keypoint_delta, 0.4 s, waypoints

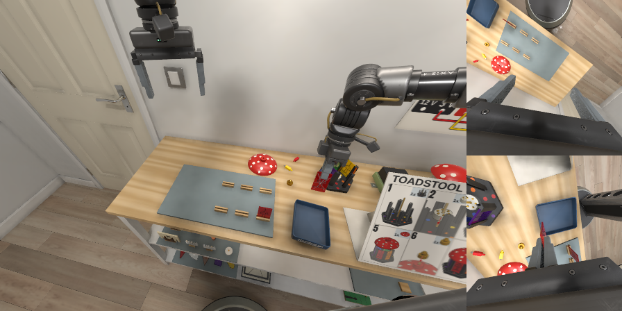R 303 448 370, -6 98 -21, -27 -22 -94, 3. L -135 178 403, 0 100 0, -99 0 -13, 110. Base. Camera 629, 0 70 72, 100 0 0

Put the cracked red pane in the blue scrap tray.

R478536426489493471490491481 L501500500 B500500500
